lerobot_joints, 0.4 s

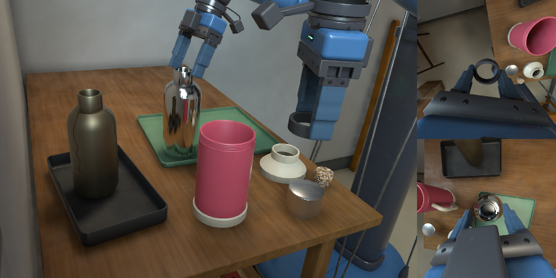R joints 1 2 104 3 -81 -5, 541 -216 220, 42 3 -91, 7 -100 0, 71. L joints -3 30 77 0 -107 149, 608 186 268, 0 0 -100, -56 -83 -1, 54. Torso joints 845. Base. Camera 1001 454 461, -56 -69 -46, -80 60 7
{"right_j1.pos": 1.3, "right_j2.pos": 2.3, "right_j3.pos": 104.2, "right_j4.pos": 2.6, "right_j5.pos": -81.4, "right_j6.pos": -5.2, "right_grip.pos": 75, "left_j1.pos": -3.3, "left_j2.pos": 29.9, "left_j3.pos": 77.2, "left_j4.pos": -0.2, "left_j5.pos": -106.9, "left_j6.pos": 149.1, "left_grip.pos": 57, "t1.pos": 845.0, "forward.pos": 0.0, "left.pos": 0.0, "turn_left.pos": 0.0}

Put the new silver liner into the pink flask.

{"right_j1.pos": 1.2, "right_j2.pos": 2.1, "right_j3.pos": 102.1, "right_j4.pos": 2.4, "right_j5.pos": -79.3, "right_j6.pos": -5.3, "right_grip.pos": 30, "left_j1.pos": -3.3, "left_j2.pos": 29.9, "left_j3.pos": 77.3, "left_j4.pos": -0.2, "left_j5.pos": -106.9, "left_j6.pos": 149.1, "left_grip.pos": 47, "t1.pos": 845.0, "forward.pos": -0.1, "left.pos": 0.0, "turn_left.pos": 0.0}
